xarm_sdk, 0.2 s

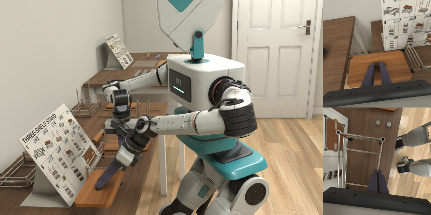R 369 -53 89, 0 0 -100, -89 46 0, 4. L 515 184 140, 57 -30 -76, -46 -89 0, 18. Base. Camera 690 1235 729, -34 -89 -31, -93 37 -4
right.set_servo_cartesian([369.4, -53.3, 89.5, 179.9, -0.2, -117.6])
right.set_gripper_position(23)
left.set_servo_cartesian([515.1, 183.5, 140.5, 179.9, -40.2, -27.6])
left.set_gripper_position(122)
base.move(0.0, 0.0, 0.0)

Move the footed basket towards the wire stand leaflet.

right.set_servo_cartesian([379.7, -30.7, 73.7, 180.4, 0.4, -117.4])
right.set_gripper_position(3)
left.set_servo_cartesian([517.1, 189.1, 141.9, 180.0, -40.3, -27.6])
left.set_gripper_position(83)
